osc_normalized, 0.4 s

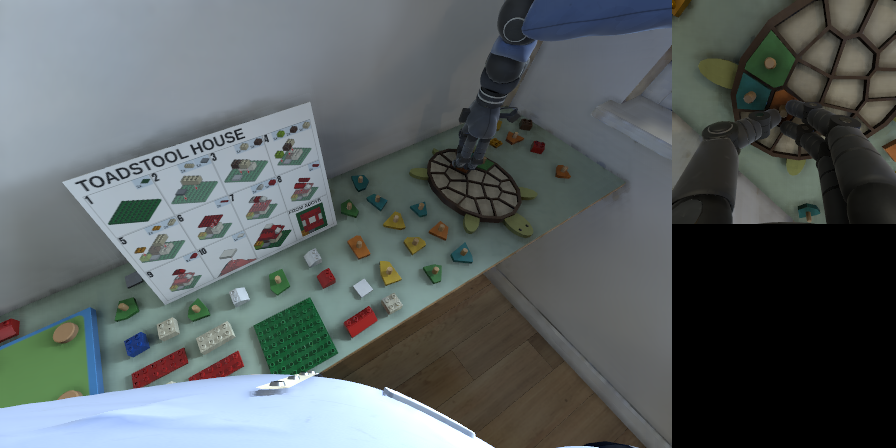R 807 -189 45, 0 0 -100, -99 -11 0, 2, tips 0 -15 176, 15 11 178, -15 6 177. Base. Camera 128 11 613, 56 13 -82, 22 -97 0

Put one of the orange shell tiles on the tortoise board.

[0.000, 0.000, 0.000, 0.000, 0.000, 0.000, 0.83, 0.000, -0.060, 0.008, 0.000, 0.069, 0.012, 0.000, 0.049, 0.003, 0.000, 0.000, 0.000]
